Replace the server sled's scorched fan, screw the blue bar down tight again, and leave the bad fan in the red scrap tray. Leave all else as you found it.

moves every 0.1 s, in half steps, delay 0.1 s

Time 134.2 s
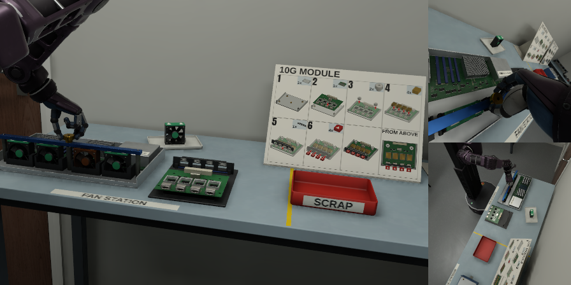C518 R415588517501600500589499546021t513523604i520556606m505558605r492534555l482533550e437499481

R499498497498390499500t501515495i499492497e595516456
R499498497500382500500t501517494i498491497m500491496r500500498l501500498e629550438
R498500499502384501500t501520493i498489497m500489496r500500498e635568423
R498498499502384501500t501523490i498489496m500488495r500500498l500500498e616566417
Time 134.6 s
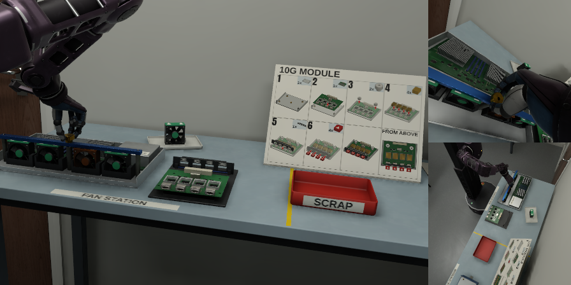C518 R414588517501600500533499594019t514524604i520555605m505557604r492533552l483533547e453502474

R498498499500382500500t501525490i499488496r500500498l500500498e587548424
R498500499500384500500r500500498
R497498501501410503500r500500498l500501498
R496498500501444503500
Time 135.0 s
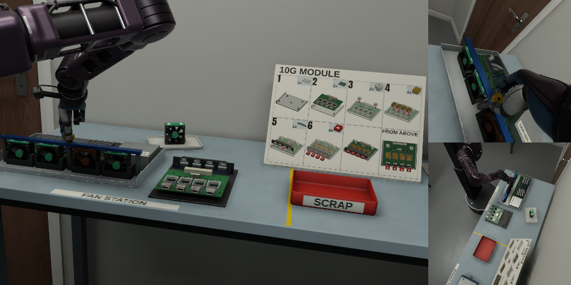C518 R413588517501600501455500589018t514525604i521554605m505556604r492533550l482533545e469510461

R496498500499464502500
R497498501500470500500i498490496r500501499l500501499e471462516
R497498503500470500500e488488508
R497498503500470500500
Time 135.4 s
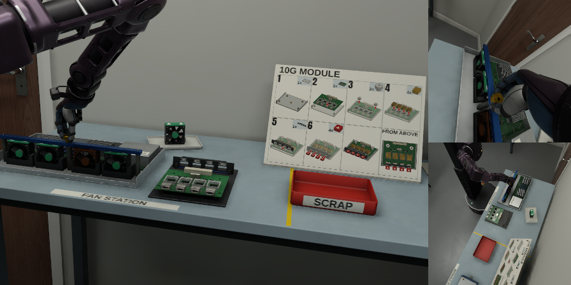C518 R413588516500600501432499574018t514524604i520553604m505556604r492534549l482534544e465501463

R495498502500470500500
R495498502500462500500i498490497r500501499l500501499e536582483
R495498502500440500500e533602484
R497498503499420502500
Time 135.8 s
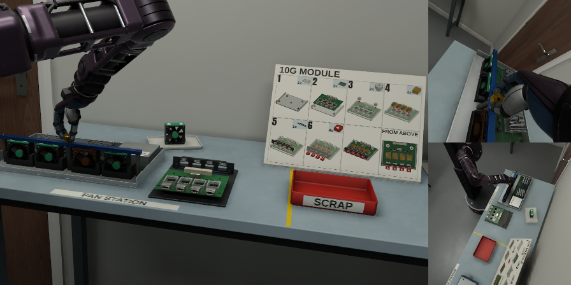C518 R413588516501600502416500554018t515524604i520553604m505555604r492535548l482535543e469510461

R495498502497404501500t499525489r499501499
R495498502497390501500
R493498501499384502500e439526565
R493498501499384502500t498523491i498491497m499490496r500501500e426502571
